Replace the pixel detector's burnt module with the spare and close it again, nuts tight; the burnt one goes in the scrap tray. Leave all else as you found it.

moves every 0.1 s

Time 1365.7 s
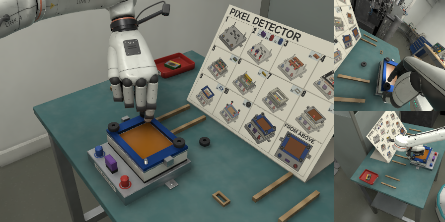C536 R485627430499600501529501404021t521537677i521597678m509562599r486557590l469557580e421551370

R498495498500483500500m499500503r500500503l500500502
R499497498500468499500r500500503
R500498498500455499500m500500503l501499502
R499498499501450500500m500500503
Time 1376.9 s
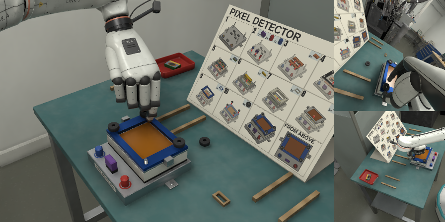C536 R485626430499600500549501413022t521536676i521597678m509562604r486558593l470556582e418549367

R500498498500456500500i500499500r500499502l500500503
R499498498501452500500
R499499499501451499500
R499498499502451499500l501499501
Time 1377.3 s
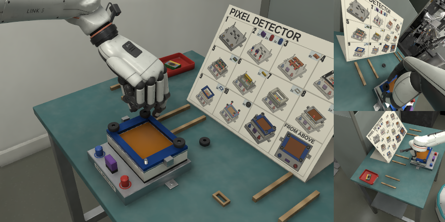C536 R485626430498600499595501468022t521536676i522597678m509562605r486557594l469556584e408542348

R499498498502453499500
R499498498502457499500
R499499498502462499500
R500499499502465499500
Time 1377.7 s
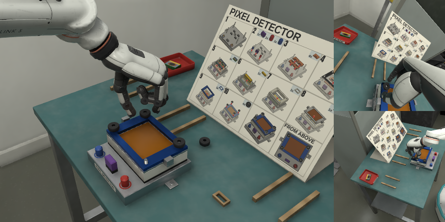C536 R484626430499600498595502531022t521536676i522597678m509562605r486557594l470555585e400540332

R501498498502471499500
R501498498502476500500
R501499499502477500500
R501499499502478500500
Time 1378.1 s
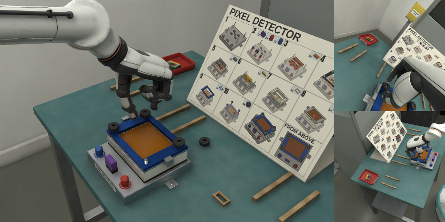C536 R484626430500600499576501565022t521536676i522597678m509562605r486557594l470555585e397540328

R501499498501479500500
R501499499501478500500
R500499500501478501500
R500499499501478501500
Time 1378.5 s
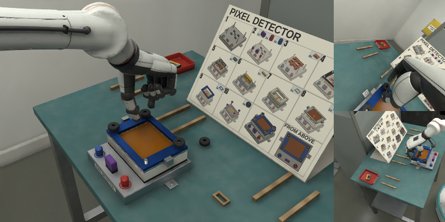C536 R484626430500600499554501584022t521536676i522597678m509562605r486557594l470555585e398540330

R501499499501477500500
R501500500501476501500
R500500500501474501500
R501500499501473501500
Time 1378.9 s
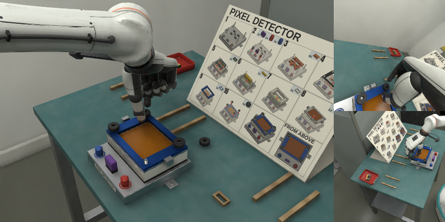C536 R484626430501600500520500598022t521536676i522597678m509562605r486557594l470555585e403540334

R501499499500470501500
R500499500500466501500
R500500500500463502500
R501502499500469502500
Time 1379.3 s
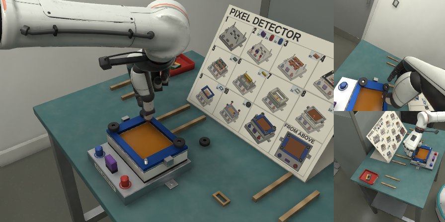C536 R484626430502600500469500595022t521536676i522597678m509562605r486557594l470555585e415542342

R501504499499479502500
R500504500499487501500
R499503500500494501500
hold
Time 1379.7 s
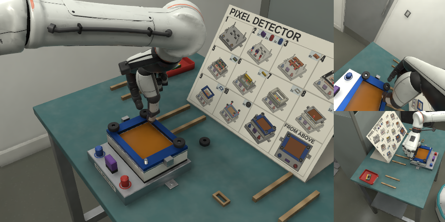C536 R484627430501600501449500586022t521536676i522597678m509562605r486557594l470555585e422544347

hold
Rt501504500i500496500
Ri500495500
Rt500504500i500495500
Rt500504500i500495500
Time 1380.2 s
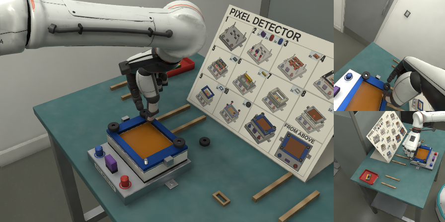C536 R484627430500600501449500586016t522540676i522593678m509562605r486557594l470555585e422544347

Ri500495500
Rt500504500i500494500
Rt500504500i500499500
Rt500502500i501496499
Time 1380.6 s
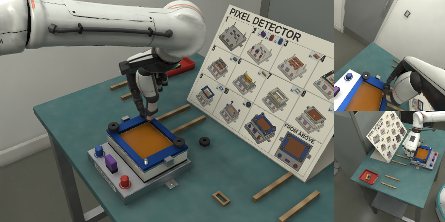C536 R484627430500600501449500586011t522543677i522589679m509562605r486557594l470555585e422544347

Rt501510497i502487496m500500497r500501497l500501497
Rt501519494i503478493m500499495r500500496l501500496
Rt502523492i504474491r500500496l501501496
Ri504475491m500500495r500500496l501501496
Rt501523493i504474491m500500495r500500496l501501496
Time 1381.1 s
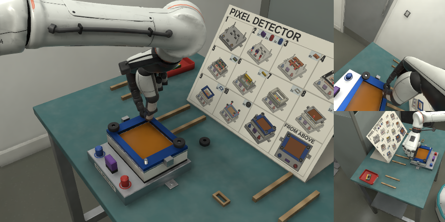C536 R484627430500600500449500586008t522545676i522587678m509562600r486557589l470556580e422544347

R500499499m500500496r500501496l500501497
Rm500500496r500501496l500501497
R500499499500501500500m500500496r500501496l500501497
R500499499500504500500m500500496r500501496l500501497
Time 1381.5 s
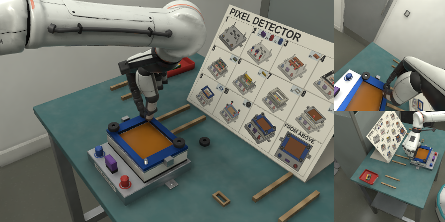C536 R484627430500600500450500586008t522545676i522587678m509562594r486558584l470558575e422544347

R500500499500508500500m500500496r500501497l500501497
R500500498500512500500
R500500498500514500500t503523492i504475491m500502498r499502498l500501499
R500499499500515500500
